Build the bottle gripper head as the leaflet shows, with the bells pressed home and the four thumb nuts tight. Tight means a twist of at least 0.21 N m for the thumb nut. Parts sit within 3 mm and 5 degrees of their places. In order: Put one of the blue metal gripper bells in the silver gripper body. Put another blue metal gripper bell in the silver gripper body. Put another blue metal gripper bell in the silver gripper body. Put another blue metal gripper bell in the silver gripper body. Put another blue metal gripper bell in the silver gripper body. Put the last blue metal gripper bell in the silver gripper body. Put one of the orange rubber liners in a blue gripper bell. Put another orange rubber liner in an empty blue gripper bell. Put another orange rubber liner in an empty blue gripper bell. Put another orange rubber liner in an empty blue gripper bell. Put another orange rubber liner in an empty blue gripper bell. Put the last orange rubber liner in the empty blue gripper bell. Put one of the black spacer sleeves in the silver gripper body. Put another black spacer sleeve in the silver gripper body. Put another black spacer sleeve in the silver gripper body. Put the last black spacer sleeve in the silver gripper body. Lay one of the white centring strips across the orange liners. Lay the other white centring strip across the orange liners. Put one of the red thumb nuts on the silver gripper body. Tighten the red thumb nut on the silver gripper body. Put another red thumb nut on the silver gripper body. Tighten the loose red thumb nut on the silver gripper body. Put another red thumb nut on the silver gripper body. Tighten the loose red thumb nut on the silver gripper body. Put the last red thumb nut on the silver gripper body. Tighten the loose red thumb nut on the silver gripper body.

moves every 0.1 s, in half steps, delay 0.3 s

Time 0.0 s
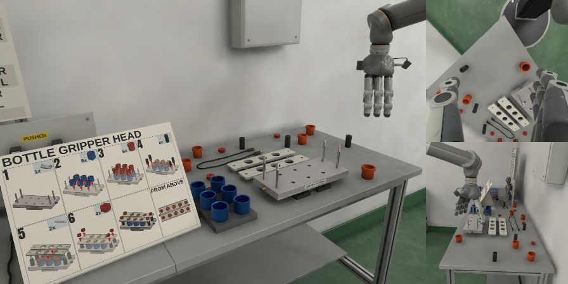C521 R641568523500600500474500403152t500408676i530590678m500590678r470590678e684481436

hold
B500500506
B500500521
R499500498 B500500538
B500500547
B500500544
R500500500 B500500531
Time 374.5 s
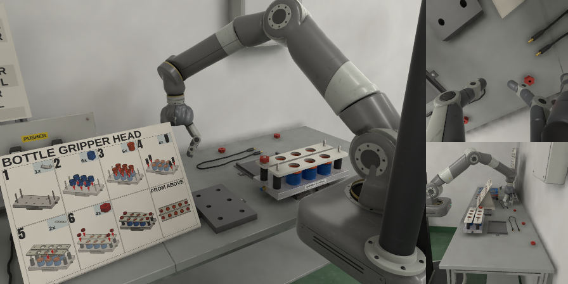C521 R466601509501600499400501506044t500465676i530624657m500533679r470625657e545500462

R455520516500468500500
R451524518502468501500
R448526518502468501500
R452526519502474501500
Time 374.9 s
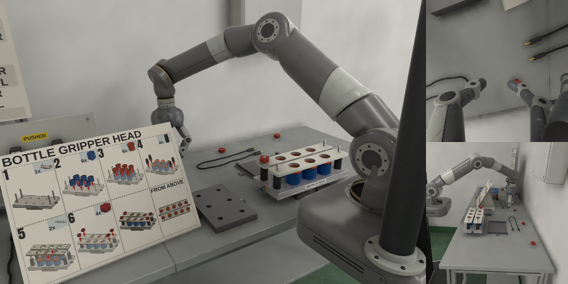C521 R457604512501600499402501479044t500465676i530624657m500533679r470625657e538509465

R458528518502478501500
R470524512502484501500
R481520508500492500500
R489510504
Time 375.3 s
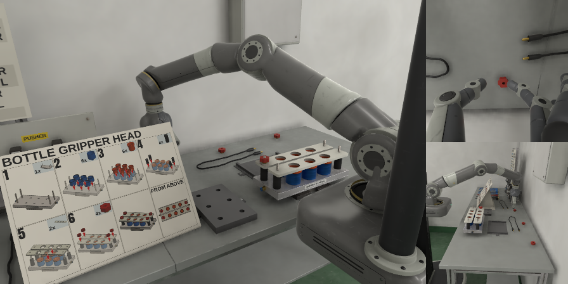C521 R447610516500600500409500458044t500465676i530624657m500533679r470625657e528523466

R495508504
R499502502502500501500
hold
hold
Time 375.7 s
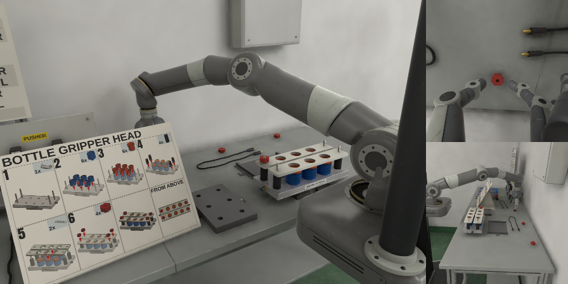C521 R443613518501600499412500453044t500465676i530624657m500533679r470625657e525529466

hold
R500504500500510500500
R501506498500520500500
R501510498500526500500
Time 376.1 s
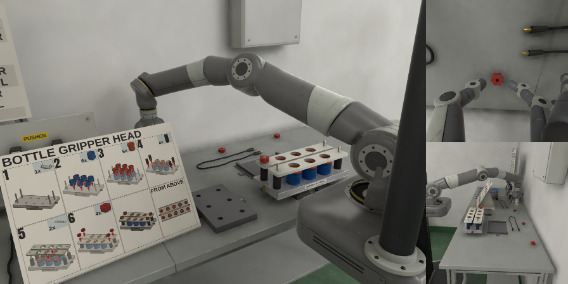C521 R443614518500600500412500453044t500465676i530624657m500533679r470625657e525529466

R500510500500532500500
R500512500500534500500
R498512499500534500500
R500510500500528500500
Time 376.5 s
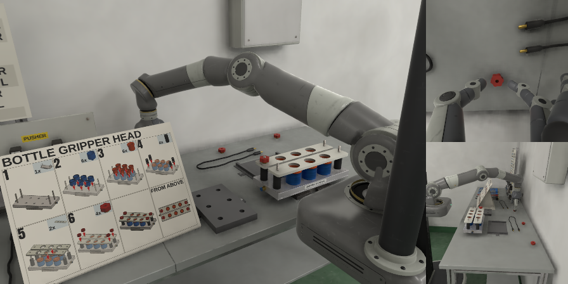C521 R443615518500600500405500468044t500465676i530624657m500533679r470625657e525529466

R500506500500522500500
R502504501500512500500
hold
hold
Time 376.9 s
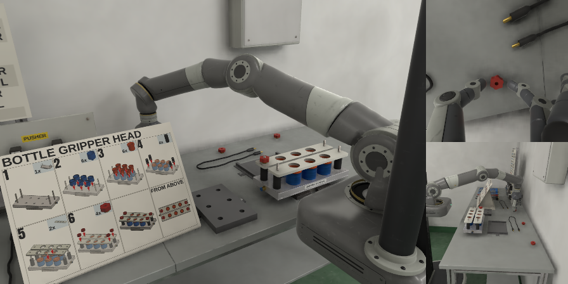C521 R443617518501600500400501491044t500465676i530624657m500533679r470625657e524530465

hold
R500500500
R500502500
R500504500
R500506500
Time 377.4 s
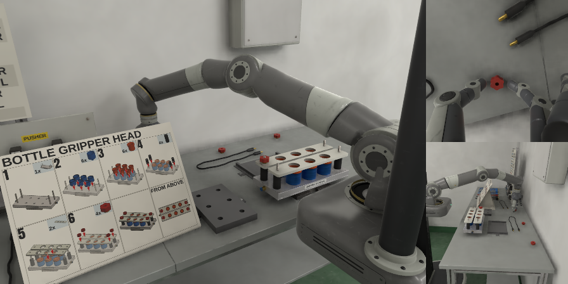C521 R443618518501600500400500494044t500465676i530624657m500533679r470625657e524530465

hold
hold
hold
Rt500505500m500494500
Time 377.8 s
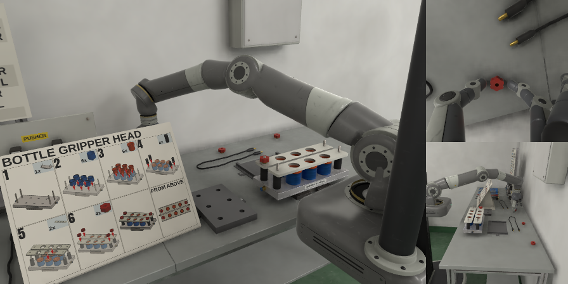C521 R443619518501600500400501494044t500465676i530624657m500532679r470625657e524530466

hold
Rt500505500m500494500
Rt500505500m500494500
Rt500505500m500494500
Rt500505500m500494500
Rt500502499m500496498
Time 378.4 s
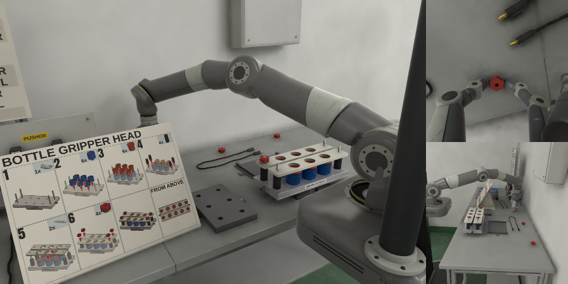C521 R443619518501600500400501494031t500471676i530624657m500526679r470625657e524530466

Rt500506498i500497503m500489496r500496504
Rt500510496i500494505m500483493r500493506
Rt500512496i500493506m500482493r500493506
Ri500492506r500492506
